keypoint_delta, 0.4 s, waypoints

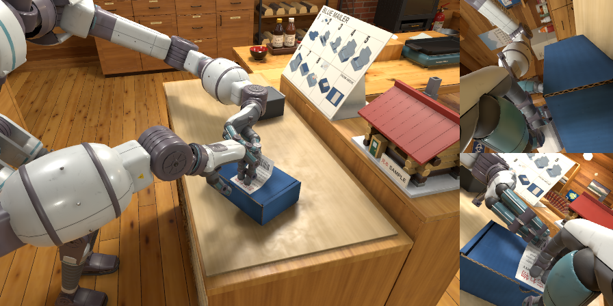R 8 522 623, 25 95 18, 77 -31 56, 30, tips 22 32 153, 30 83 155, 6 83 154. L 61 490 705, 42 17 -89, 85 26 45, 0, tips 21 -53 151, 30 -69 154, 6 -69 154. Base. Camera 1388, 0 57 82, 100 1 0

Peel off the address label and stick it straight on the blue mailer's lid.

R500502501497502497504499502t500499500 L500500500t500491497i500507497m500504498 B500500500
